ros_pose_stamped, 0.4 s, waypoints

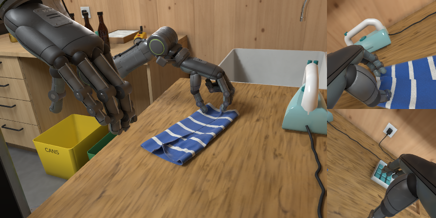R 679 -202 226, 0 0 -100, 100 0 0, 114, tips 18 -13 147, 25 124 148, 5 125 149, -15 125 145, -33 123 122. L 748 255 32, 22 -5 -97, -96 -18 -20, 41, tips 18 -26 148, 28 -85 149, 8 -85 149, -12 -48 79, -26 -47 70. Camera 961 -512 410, -40 81 -43, 91 41 -7
right_pose: {position: {x: 0.6794, y: -0.2016, z: 0.2257}, orientation: {x: -0.707, y: -0.707, z: 0.001, w: 0.001}}
right_gripper: {position: 0.1142}
right_thumb: {thumb_x: 0.0177, thumb_y: -0.0126, thumb_z: 0.1470}
right_index: {index_x: 0.0251, index_y: 0.1241, index_z: 0.1484}
right_middle: {middle_x: 0.0047, middle_y: 0.1246, middle_z: 0.1491}
right_ring: {ring_x: -0.0149, ring_y: 0.1251, ring_z: 0.1447}
right_little: {little_x: -0.0334, little_y: 0.1229, little_z: 0.1224}
left_pose: {position: {x: 0.7483, y: 0.2546, z: 0.0317}, orientation: {x: -0.762, y: 0.638, z: -0.101, w: 0.049}}
left_gripper: {position: 0.0409}
left_thumb: {thumb_x: 0.0178, thumb_y: -0.0261, thumb_z: 0.1482}
left_index: {index_x: 0.0283, index_y: -0.0849, index_z: 0.1491}
left_middle: {middle_x: 0.0076, middle_y: -0.0846, middle_z: 0.1490}
left_ring: {ring_x: -0.0116, ring_y: -0.0477, ring_z: 0.0785}
left_little: {little_x: -0.0255, little_y: -0.0468, little_z: 0.0705}

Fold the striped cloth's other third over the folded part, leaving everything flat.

right_pose: {position: {x: 0.6797, y: -0.2014, z: 0.2256}, orientation: {x: -0.707, y: -0.707, z: 0.000, w: 0.000}}
left_pose: {position: {x: 0.8095, y: 0.2735, z: 0.0368}, orientation: {x: -0.763, y: 0.635, z: -0.110, w: 0.052}}
left_gripper: {position: 0.0403}
left_thumb: {thumb_x: 0.0180, thumb_y: -0.0265, thumb_z: 0.1481}
left_index: {index_x: 0.0283, index_y: -0.0850, index_z: 0.1491}
left_middle: {middle_x: 0.0077, middle_y: -0.0847, middle_z: 0.1490}
left_ring: {ring_x: -0.0116, ring_y: -0.0477, ring_z: 0.0791}
left_little: {little_x: -0.0253, little_y: -0.0468, little_z: 0.0703}
